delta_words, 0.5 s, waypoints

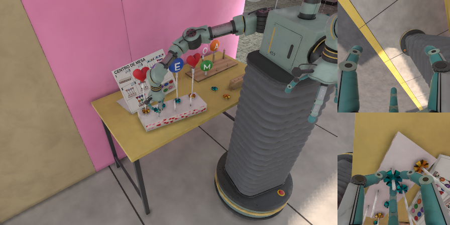R -103 867 1018, -3 100 7, -42 -8 90, 35, tips 0 -26 146, 21 12 146, -24 12 146. L 432 464 555, 0 100 -1, -57 0 82, 142, tips 0 82 146, 71 -41 147, -71 -41 147. Base. Camera 988, -3 66 75, 100 4 0

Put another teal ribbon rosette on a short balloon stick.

R right 4 down 22 near 1 tipaway 5 tipleft 2 close 15t500502499i500499500m503499499 L right 0t500500500i500500500m500500500 B500500500
